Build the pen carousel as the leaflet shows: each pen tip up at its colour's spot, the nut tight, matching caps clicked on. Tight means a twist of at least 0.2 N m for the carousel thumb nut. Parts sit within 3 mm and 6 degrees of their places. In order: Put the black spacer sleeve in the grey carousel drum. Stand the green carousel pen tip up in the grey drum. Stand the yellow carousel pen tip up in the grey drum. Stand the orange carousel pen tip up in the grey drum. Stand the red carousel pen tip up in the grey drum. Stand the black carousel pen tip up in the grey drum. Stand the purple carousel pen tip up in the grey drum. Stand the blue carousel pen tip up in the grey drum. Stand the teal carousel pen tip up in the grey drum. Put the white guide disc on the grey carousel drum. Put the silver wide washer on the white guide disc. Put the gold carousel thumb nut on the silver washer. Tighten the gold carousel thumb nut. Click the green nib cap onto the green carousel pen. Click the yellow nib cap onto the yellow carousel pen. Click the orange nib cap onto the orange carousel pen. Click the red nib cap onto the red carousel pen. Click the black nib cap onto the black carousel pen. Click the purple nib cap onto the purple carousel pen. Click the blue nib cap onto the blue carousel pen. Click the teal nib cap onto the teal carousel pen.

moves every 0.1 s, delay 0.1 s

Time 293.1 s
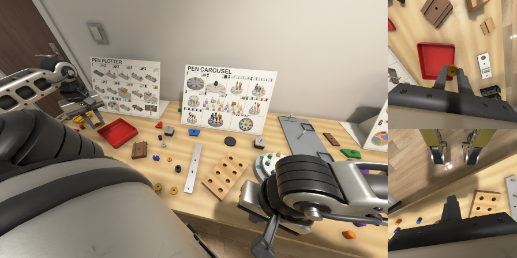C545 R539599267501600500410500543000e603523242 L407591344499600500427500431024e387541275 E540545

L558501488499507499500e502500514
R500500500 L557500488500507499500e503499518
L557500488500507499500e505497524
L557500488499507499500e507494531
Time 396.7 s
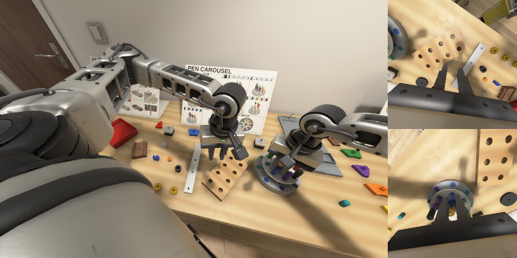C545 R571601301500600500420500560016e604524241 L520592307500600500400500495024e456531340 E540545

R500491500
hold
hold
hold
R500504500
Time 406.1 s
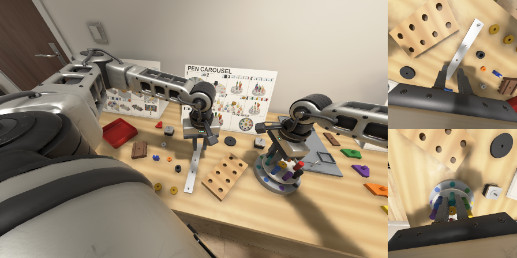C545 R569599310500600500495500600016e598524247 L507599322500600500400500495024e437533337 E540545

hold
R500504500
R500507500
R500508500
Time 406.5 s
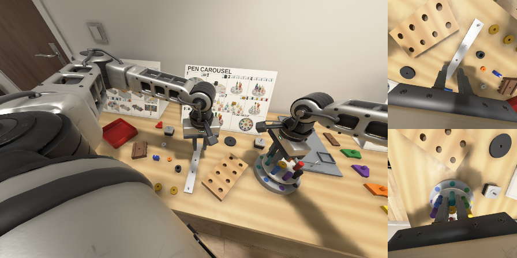C545 R569600310500600500495500600016e598524247 L507599322500600500400500495024e437533337 E540545

R500507500500500500510
R500504500500500500508
hold
R500500500
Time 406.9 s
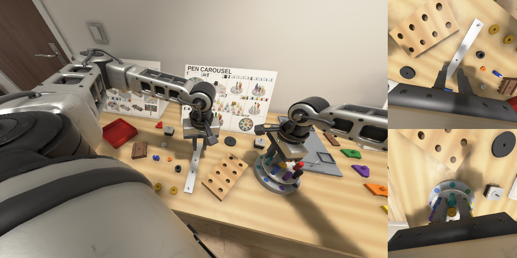C545 R569602310500600500495500600024e598526248 L507599322500600500400500495024e437533337 E540545

R500498500
R500489500
R499479497e502485496
R495476482e509479487
R492480466
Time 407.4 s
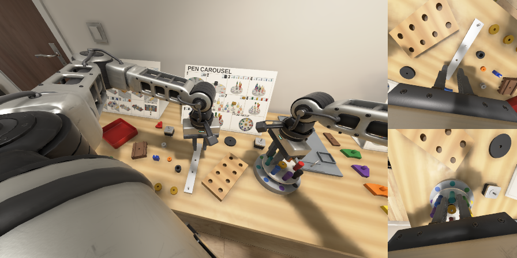C545 R569597310500600500495500600024e599523247 L507599321500600500400500495024e437533337 E540545

R489487455
R487493450500500500540
R487497447500500500540
R487497447499500500540
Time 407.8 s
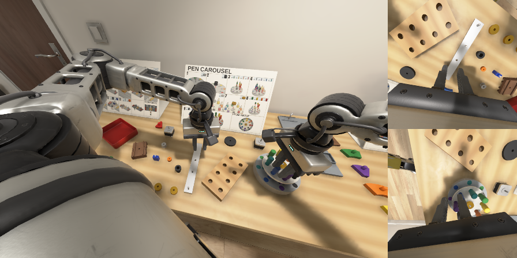C545 R565591293500600500495500600027e606516237 L507599322500600500400500495024e437533337 E540545

R488497450499500500512
R489498456e510493479
R492499467e506493485
R495499478
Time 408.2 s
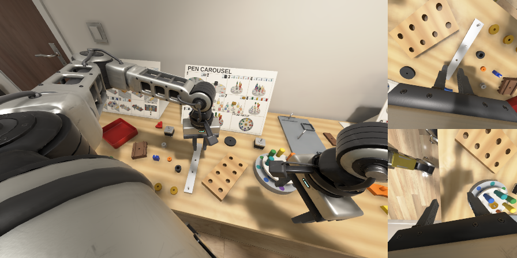C545 R560590272501600501495499600070e611513226 L507599322500600500400500495024e437533337 E540545

R497499490
R499500497
hold
hold
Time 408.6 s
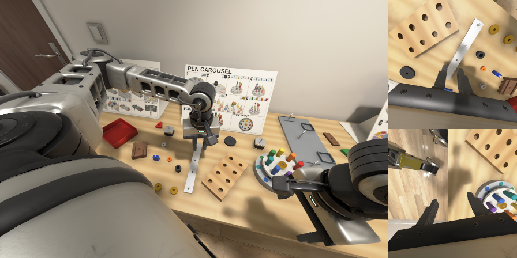C545 R558590266501600500495500600070e612511224 L507599322500600500400500495024e437533337 E540545

hold
hold
hold
hold
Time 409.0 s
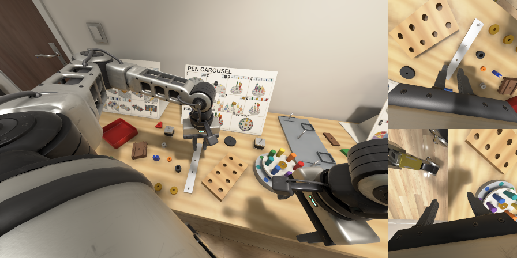C545 R558590266500600500495500600070e612511224 L507599322500600500400500495024e437533337 E540545

hold
hold
hold
hold
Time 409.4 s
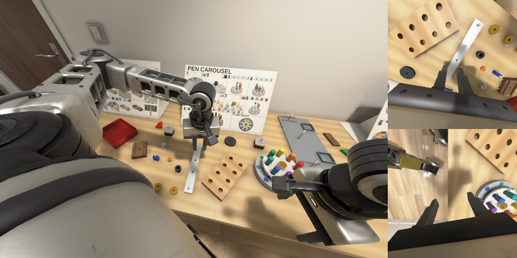C545 R558590266500600500495500600070e612511224 L507599322500600500400500495024e437533337 E540545

done
